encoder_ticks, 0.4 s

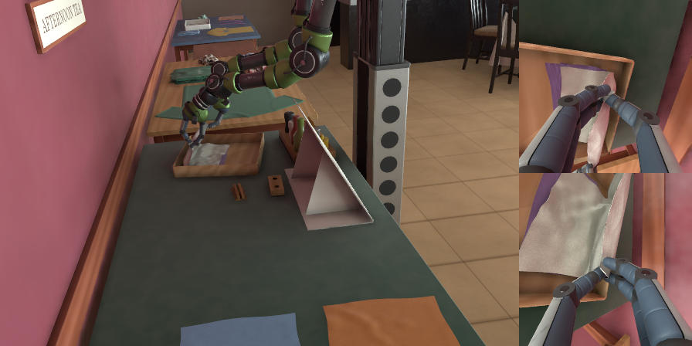R joints 16 -2 80 16 -79 -42, 514 -226 103, 63 45 -64, 66 12 74, 0, tips 0 -4 145, 12 5 147, -12 3 147. L joints -32 9 70 -36 -34 -133, 560 -24 115, 23 -4 -97, 96 -13 23, 0, tips 0 6 145, 12 -1 147, -12 -3 148. Torso joints 840. Base. Camera 469 1629 743, -8 -90 -42, -99 12 -7
2226,2025,2959,2228,1144,1566,0,0,-4,145,12,5,147,-12,3,147,1683,2150,2847,1639,1666,530,0,0,6,145,12,-1,147,-12,-3,148,840,0,0,2048

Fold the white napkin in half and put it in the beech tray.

2215,1996,2974,2217,1124,1629,0,0,15,134,12,-11,139,-12,-12,138,1670,2124,2849,1629,1674,546,0,0,-14,134,12,15,138,-12,15,138,840,0,0,2048
